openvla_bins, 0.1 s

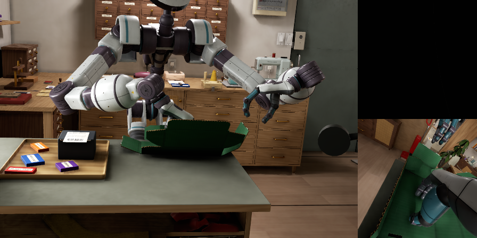R 9 93 1595, -2 97 24, 99 4 -10, 55, tips 21 20 153, 30 96 155, 6 96 154. L 300 -15 1583, -39 90 20, 92 37 15, 55, tips 22 -20 153, 29 -95 155, 6 -96 155. Base. Camera 1361, 6 -97 -24

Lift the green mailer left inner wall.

128 128 128 128 128 128 125 128 128 128 128 128 128 128 128 128 122 131 129 129 129 126 110 128 125 128 128 131 128 128 131 128 128 128 128
